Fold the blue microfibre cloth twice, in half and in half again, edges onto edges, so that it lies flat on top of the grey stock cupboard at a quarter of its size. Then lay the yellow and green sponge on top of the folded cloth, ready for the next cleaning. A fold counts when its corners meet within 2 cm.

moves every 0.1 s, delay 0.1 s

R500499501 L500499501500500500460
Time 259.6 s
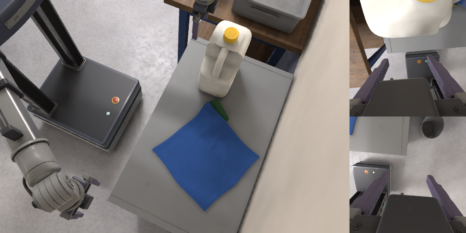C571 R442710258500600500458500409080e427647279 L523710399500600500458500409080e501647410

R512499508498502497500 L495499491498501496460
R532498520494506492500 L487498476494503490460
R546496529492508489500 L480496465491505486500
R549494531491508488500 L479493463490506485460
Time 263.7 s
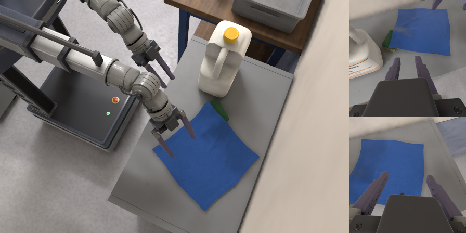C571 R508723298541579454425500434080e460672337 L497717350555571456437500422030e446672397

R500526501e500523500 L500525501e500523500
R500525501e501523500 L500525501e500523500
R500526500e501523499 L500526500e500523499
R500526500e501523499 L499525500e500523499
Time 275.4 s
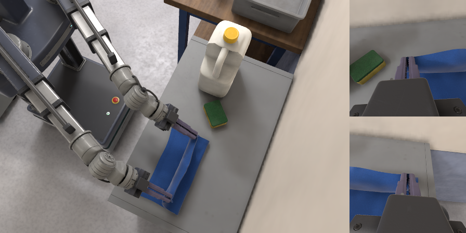C571 R497742260575557467460500408004e433706299 L519742312575557466459500409004e458706354

R482524509506500514500 L479525509506500514500
R485520507505500512500 L484520508505500512500
R489515506504500510500 L489515506504500510500
R494507503 L494507504
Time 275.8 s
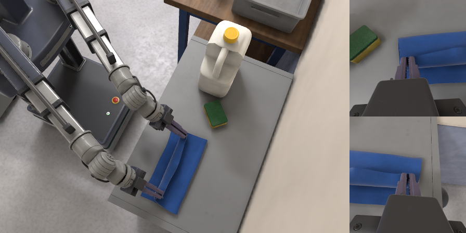C571 R490752263563572472460500408004e433706299 L510752315563572472459500409004e458706354

hold
L499499501500500501500
R500499501
L500499501
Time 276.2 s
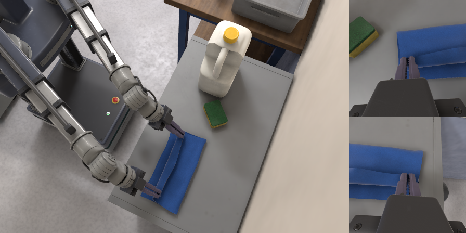C571 R488754264560576474460500408004e434706299 L509754316559576473459500409004e458706354

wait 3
R494499503 L497499502
R490499505 L495499503
R491499505 L495498503
hold
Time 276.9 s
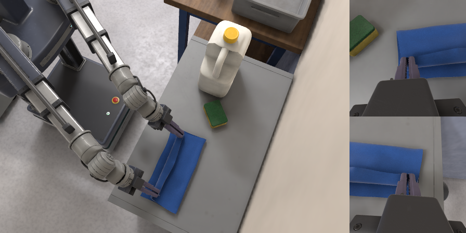C571 R486754265560576474460500408004e432706300 L508754316559576473459500409004e457706354

L500499501
hold
R500499500500500500532 L500499501500500500532
hold
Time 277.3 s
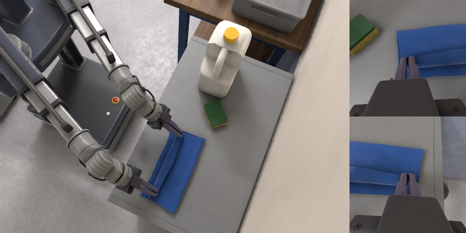C571 R485754265560576474460500408004e431706300 L507754317559576473459500409004e457706355

hold
hold
hold
hold
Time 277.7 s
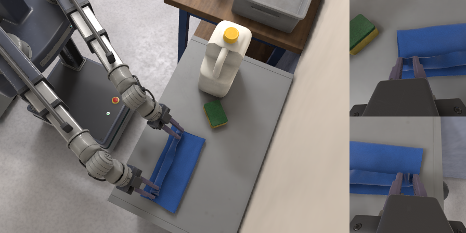C571 R485754265560576474460500408025e431706300 L507754317559576473459500409025e457706355

hold
hold
hold
hold
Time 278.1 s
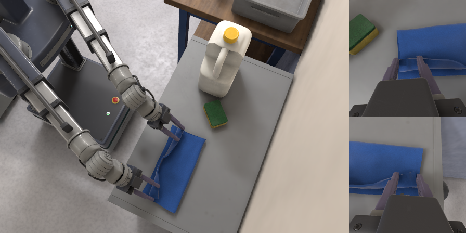C571 R485754265560576474460500408036e431706300 L507754317559576473459500409036e457706355

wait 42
R497498502 L498498502
R486493507498500497500 L486493507499500496500
R473487513497500493500 L473487512497500493500
R470485514497500492500 L470485514496500492500
R477488511497500494500 L477488511497500494500
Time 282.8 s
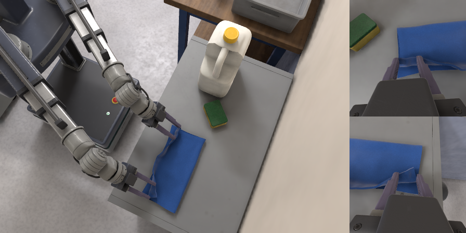C571 R480752268563573472460500408036e424706304 L502752319563572472459500409036e450706358

R489493506 L489493506
R496497502 L497497502
hold
hold
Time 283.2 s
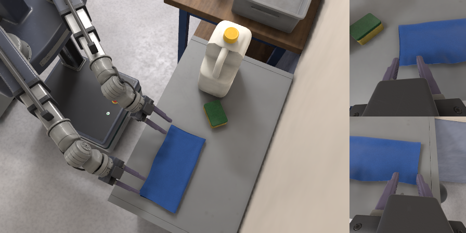C571 R474749271567568470460500408036e416706308 L496749322567568470459500409036e442706363

R501498501
R501494501e500496501 L500494501e499496500
R500487501e500488501 L500487501e499488500
R500481501e499483500 L500481501e499483500
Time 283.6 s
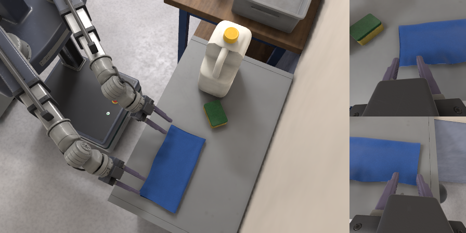C571 R474748270567568470460500408036e416705308 L496748322567568470459500409036e442705363

R500482501e499484501 L500482501e500484500
R500489501e499491500 L500489501e500491500
hold
hold
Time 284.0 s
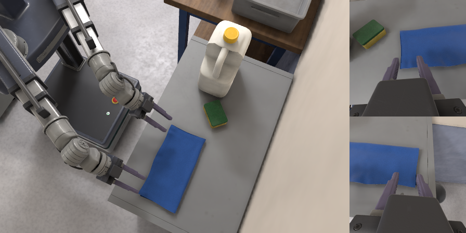C571 R474742270567568471460500408036e416699308 L496742322567568470459500409036e442699363

R509509492504500504500 L508500524500501500500
R517518483509500510500 L515499549500502500500
R522523479511499513500 L519499564
R519521482511499514500 L519499562500502500500
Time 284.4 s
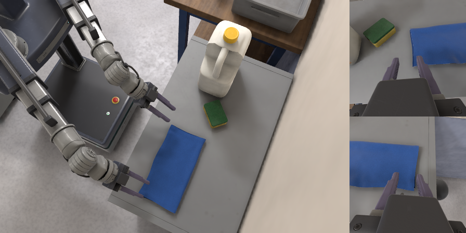C571 R478747266561576476460504409036e422700302 L500742334566568469458500409036e444700372

R514520486510499515500 L519499562500502500500
R510518490510499515500 L518499562500502500500
R505516496509499516500 L518499561500502500500
R502514499508498516500 L518499560500502500500
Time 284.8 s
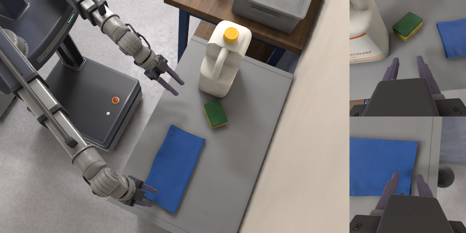C571 R484755260544589489460509409036e438700287 L508742359565568467455500411036e449700395

R501512501507498516500 L519499561500502500500
R500510500507498516500 L518499560
R499507500505499514500 L515499551500501500500
R499504500504499510500 L512499538
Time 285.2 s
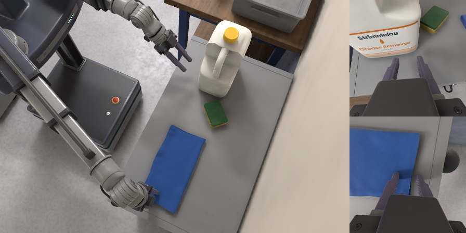C571 R484760260523597500460509409036e451699280 L515742384564568465453499412036e454699417

R500501501502500506500 L507499521501501500500
hold
R500500500
hold
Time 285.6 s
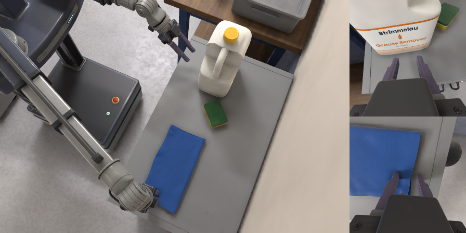C571 R484761260516599502460509409036e457699277 L518742391564568465451500413036e456699425

R500500501500500500464
R501500503499500499500
R501499505
R501499505498500498500
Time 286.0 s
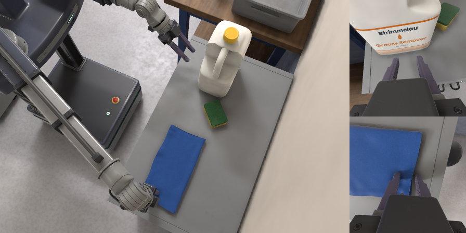C571 R484761261517599502460509409027e457699277 L518742391564569465452500413036e456699425

R501500503497500499500
R502500503497500499500 L500500500500500500500
R502500503498500499500
hold
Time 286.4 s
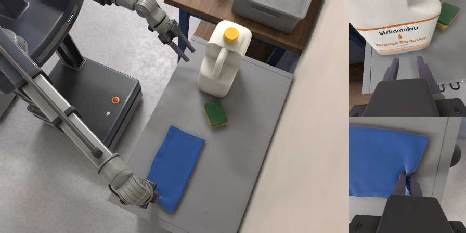C571 R485761263518598500460507409008e456699280 L517742391564568465452500413036e456699425

R501500502498500500500
R501501502493500503500
R502500503487500507500
R503499504484500509500 L501500499
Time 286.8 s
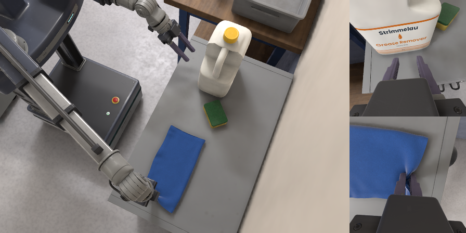C571 R485761263516598494459501409008e456700283 L517742391564568465452500412036e456700425

R503497505483499510500
R504494506483500510500
R504491506483500509500
R504487507482500508500
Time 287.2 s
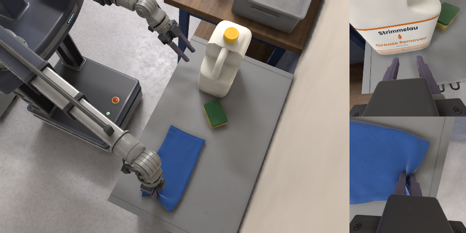C571 R486760265503596471461474412007e463700296 L518743391564569465452500412036e456700425

R504483508482500507500
R505480513482500507500
R507478517482500508500
R509476523482500508500
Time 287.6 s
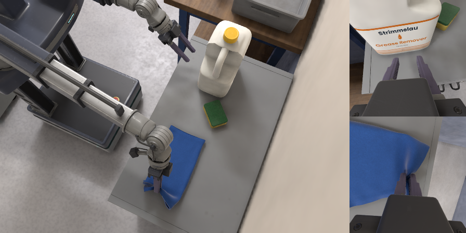C571 R488753269493585448465449421007e470699312 L518743391564569465452500412036e456699425

R512475528483500508500
R516474535484500507500
R520475540485500506500
R522482545490500504500
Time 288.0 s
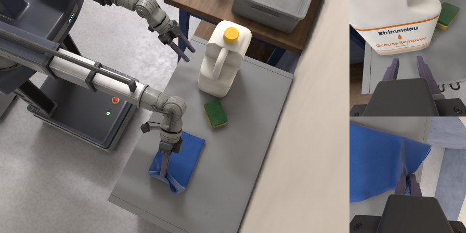C571 R493743281485570430472429435007e478699331 L518743391564569465452500412036e456699425

R522492546
R521506547504500499500
R519518545511500496500
R516524539515500494500
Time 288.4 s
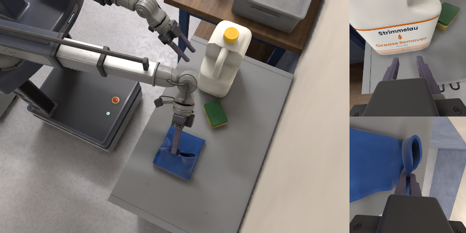C571 R502742300484568428473427437007e488699350 L518743391564569465452500412036e456699425

R514524533516500493500
R511521526515500493500
R509518522514500494500
R507513516511500495500
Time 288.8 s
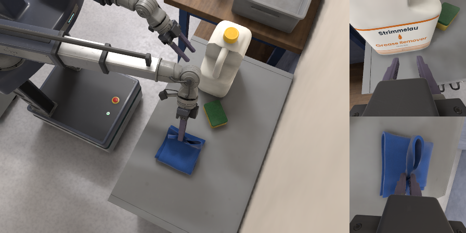C571 R508751313491582444466445424007e489699353 L518743391564569465452500412036e456699425

R505509511508500496500
R502504506
hold
hold
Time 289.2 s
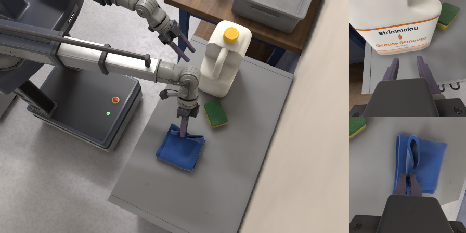C571 R510754317494588452464453419007e489699353 L518743391564569465452500412036e456699425

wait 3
R499500499
R499500498501500500500
hold
hold
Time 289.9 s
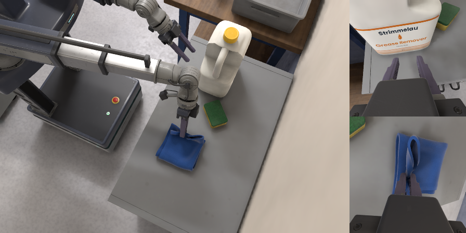C571 R510755316494588453464454419007e489699352 L518743391564569465452500413036e456699425

hold
R500499501500500500525
hold
hold
hold
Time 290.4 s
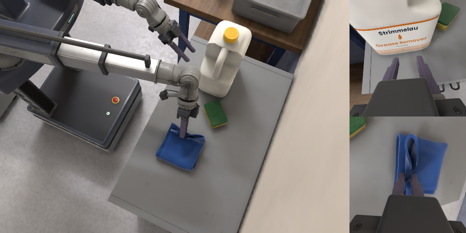C571 R510755317494588453464454419017e489699352 L518743391564569465452500413036e456699425

hold
hold
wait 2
R501498503499498497500
R504496510497496492500
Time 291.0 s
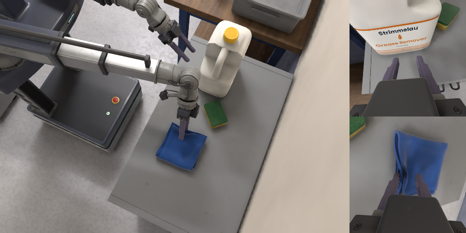C571 R510755317495588453464454419032e489699352 L518743391564569465452500413036e456699425

R505494516496494489500
R506493516496493487500
R506491514496493487500
R505490512496493487500
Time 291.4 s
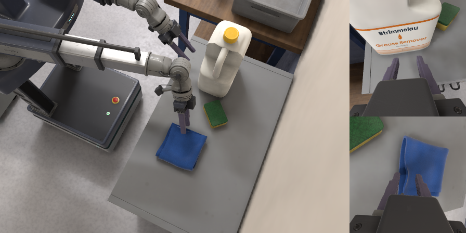C571 R512753322513585448464455418032e481699359 L518743391564569465452500413036e456699425

R504489510496494488500
R503490507497495490500
R502493504498496493500
hold
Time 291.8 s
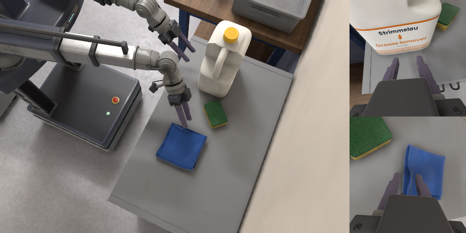C571 R514749326529579446464457417032e472699364 L518742391564569465452500413036e456699425

hold
hold
R499499500
hold
R499499501
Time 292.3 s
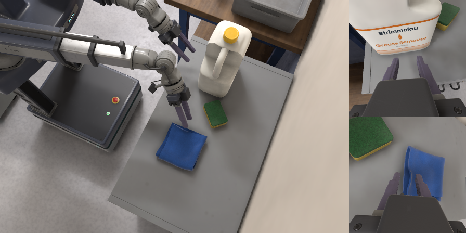C571 R514749326531578446464457417032e470699364 L518743391564569465452500413036e456699425

hold
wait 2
R500497500 L499497500
R500490500e500491500 L500490500e499491500
R499482500e500483500 L500482500e500483500
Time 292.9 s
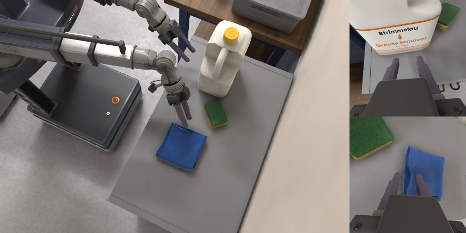C571 R514748326531578446464457417032e470699364 L518742391564569465452500413036e456699425

R499476500e499478500 L500476500e499478501
R499477500e500478500 L499476500e499478500
R500482500e501483500 L499482500e499483500
R500491500e501491500 L500491500e500491500
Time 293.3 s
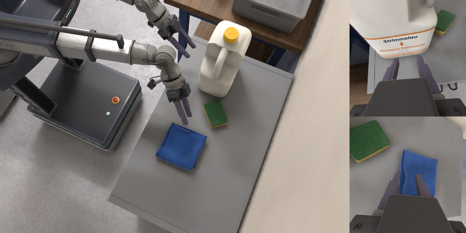C571 R514740326531578446464457417032e470691364 L518734391564568465452500412036e456691425

L500497500
hold
hold
hold
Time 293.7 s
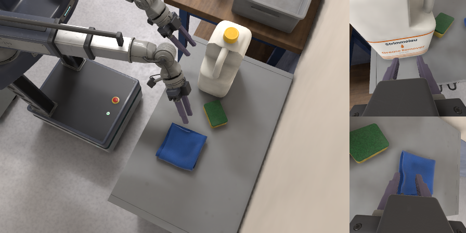C571 R514738326531578446464457417032e470689364 L518732391564568465452500413036e456689425

R500511500507501508540
R501523501514501516540
R503526502518501520540
R502521503518501521540
R501516504519502521540
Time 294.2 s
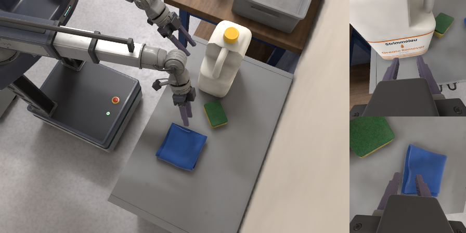C571 R514745327516590459470464411032e480689358 L518732391564568465452500413036e456689425

R502510504519503520539
R503505505520504519500
R505500507520506518500
R507496508520509515500
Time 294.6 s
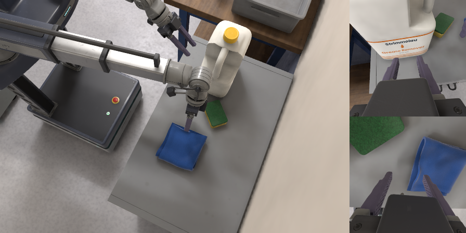C571 R515751328488598484474481405068e499689345 L518732391564568465452500413036e456689425

R509493510519513511500
R513493511515519506500
R518494511510524503500
R521496509505526502500
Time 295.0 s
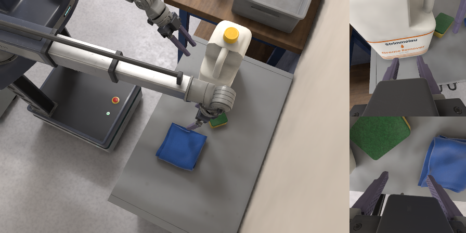C571 R519749332472595513459501409080e513689332 L518732391564568465452500413036e456689425

R523497507502527502500
R524498506500527501500
R525499505499527501500
R525500505498527501500
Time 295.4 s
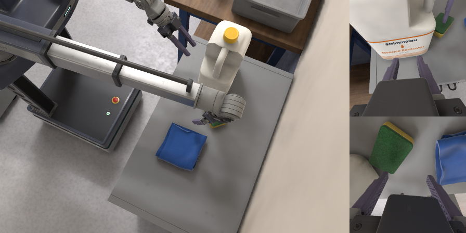C571 R529748335478594527428503431080e519689327 L518732391564568465452500413036e456689425

R523501505497526500500
R519501505497522499500
R514501503497517499500
R508500501
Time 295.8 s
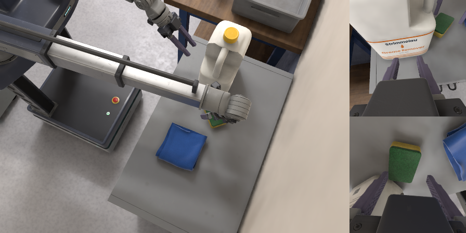C571 R538749337487595530408500460080e522689327 L518732391564568465452500413036e456689425

R502499500499503500500
R500499500
hold
hold
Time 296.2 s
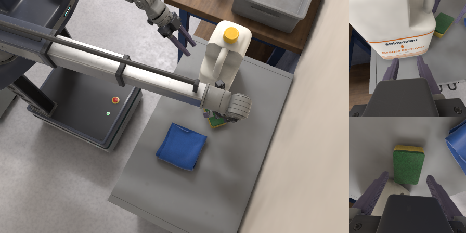C571 R540749338490595529405500468080e523689327 L518732391564568465452500413036e456689425

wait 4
R499501500 L499501500
R499508500e499509500 L499508500e500509500
R500516500e499517500 L500517500e500517500
R500523500e499522500 L500523500e501522500
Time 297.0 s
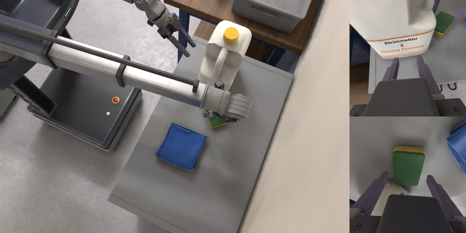C571 R540751338490595529405500468080e523690327 L518734391564569465452500413036e456690425

R500523500e499524500 L500523501e500524500
R499519500e499520500 L499519501e499520501
R499510500e500512500 L499510500e499512500
hold
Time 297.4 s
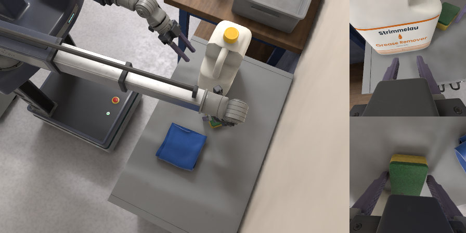C571 R540760337490595529405500468080e523700327 L518743391564569465452500412036e456700425

hold
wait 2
R500499501500500500471
hold
hold
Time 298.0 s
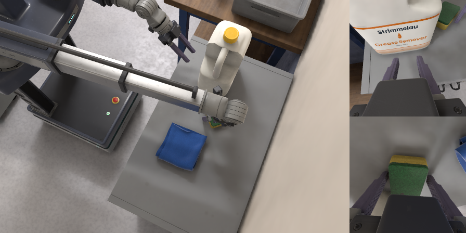C571 R540760338490595529405500468080e523700327 L518743391564569465452500413036e456700425

hold
hold
hold
hold
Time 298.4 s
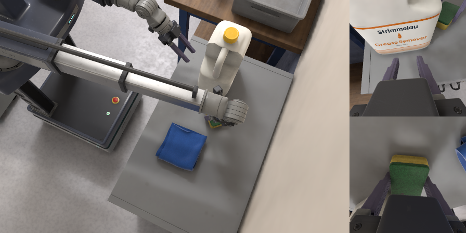C571 R540760338490595529405500468059e523700327 L518743391564569465452500413036e456700425

hold
hold
R499499500500500500497
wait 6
R500498500 L500498501
R500492500e499494499 L500492501e500494500
R500484500e499485499 L499484500e500485500
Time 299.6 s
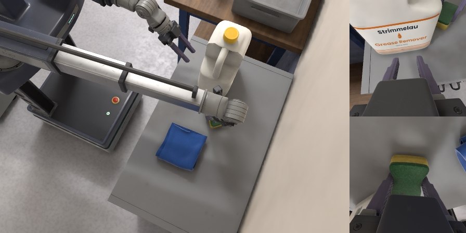C571 R540760338490595529405500468053e523700327 L518743391564569465452500413036e456700425

R499476500e499479499 L499476500e499479500
R499474500e499477499 L499474500e499477500
R499476500e499478500 L500477500e500478500
R500484500e499485500 L499484500e500485500
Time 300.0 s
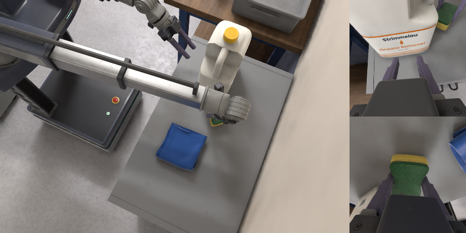C571 R540752338490595529405500468053e523693327 L518736391564568465452500412036e456693425

hold
hold
hold
L500499500
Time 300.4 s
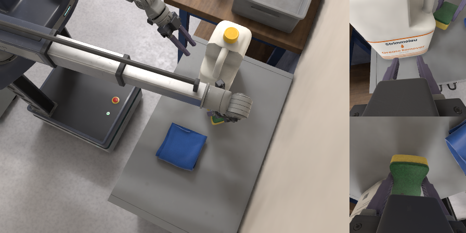C571 R540749337490595529405500468053e523689327 L518732391564569465452500413036e456689425

hold
R493499494500504500500
R480499481500513500500
R469498470500520499500
R465498466500523499500
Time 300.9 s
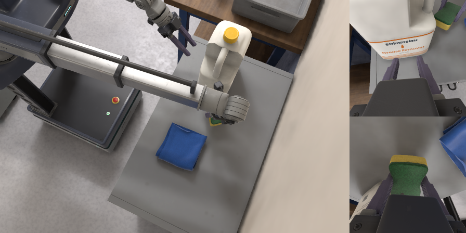C571 R537749334492595530403500475053e519689324 L518732391564569465452500413036e456689425

R466499466500523500500
R466499466500523500500
R465499466500523500500
R465499466500523500500
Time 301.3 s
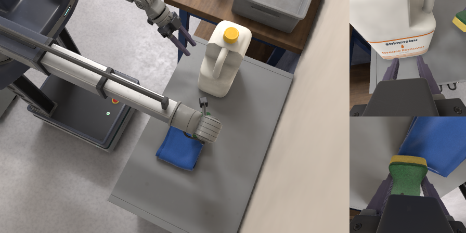C571 R523749320503595531400500508053e499689312 L518732391564568465452500412036e456689425

R468499469500521500500
R474499475500517500500
R483499484500511500500
R492499492
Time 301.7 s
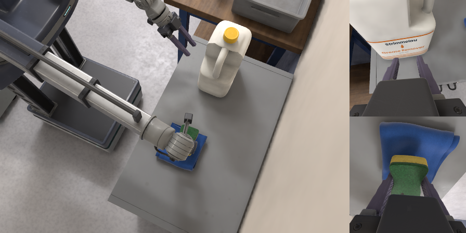C571 R511749308512595529407500536053e482689303 L518732391564568465452500413036e456689425

R498499498499502501500
hold
hold
R500499500500499500500
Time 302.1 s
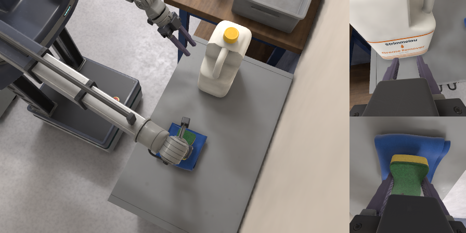C571 R509749306512595528409500541053e480689302 L518732391564568465452500413036e456689425

R500500500 L500501501
R499506500e499508500 L500507501e500508500
R499514501e499515500 L500514500e500515500
R499518501e499519500 L499518500e499519500
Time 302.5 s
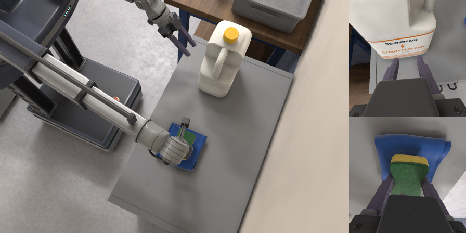C571 R509750306512595528408500540053e480690302 L518733391564569465452500412036e456690425

R500514500e500515500 L499514500e499515500
R500506500
hold
hold
